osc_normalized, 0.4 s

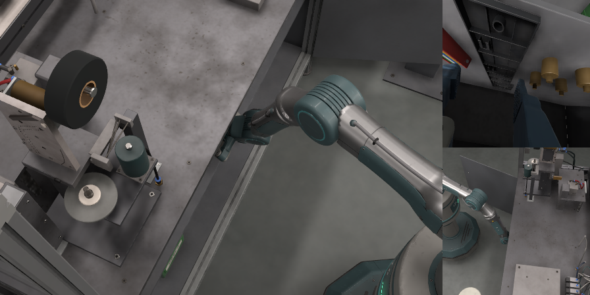R 775 -228 508, 77 1 -64, 1 100 3, 90. Camera 329 428 1968, 22 -39 -89, -90 -43 -3

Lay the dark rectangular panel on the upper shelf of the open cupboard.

[-0.513, -0.004, 0.208, 0.000, 0.000, 0.000, -1.00]
